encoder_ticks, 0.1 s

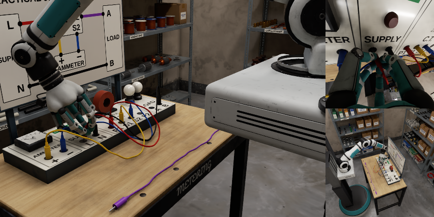R joints -23 61 72 -12 75 160, 577 164 878, -33 -36 -87, -57 -66 49, 14, tips 0 -24 144, 11 -4 146, 6 7 144, -7 8 144, -11 -3 146. Torso joints 739. Base. Camera -137 677 1267, 61 -71 -36, -76 -65 -1
1789,2738,2869,1911,2896,3869,14,0,-24,144,11,-4,146,6,7,144,-7,8,144,-11,-3,146,739,0,0,2048

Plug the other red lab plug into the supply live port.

1789,2742,2866,1911,2899,3868,11,0,-8,135,-20,6,122,-11,-15,123,9,-13,124,20,7,121,738,0,0,2048
